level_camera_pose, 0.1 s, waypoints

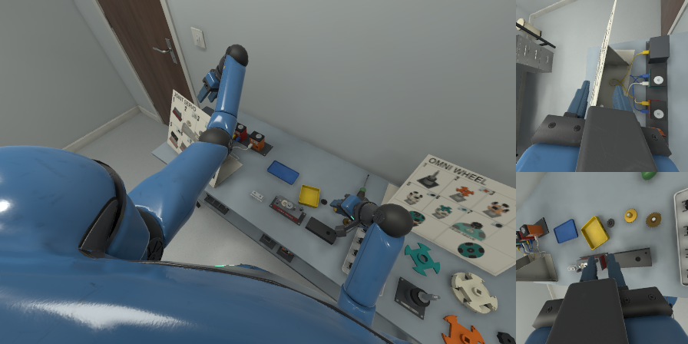R 281 606 262, -14 85 51, 69 46 -57, 23. L -218 467 688, -66 75 8, 59 45 66, 45. Base. Head 20 56. Camera 1581, 0 83 56, 100 0 0
R570651315486585551569546443023 L446617422434575508559545566045 B500500500 E500500

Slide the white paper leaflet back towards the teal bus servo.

R570652315 L446616422430572506557549566045 E498500
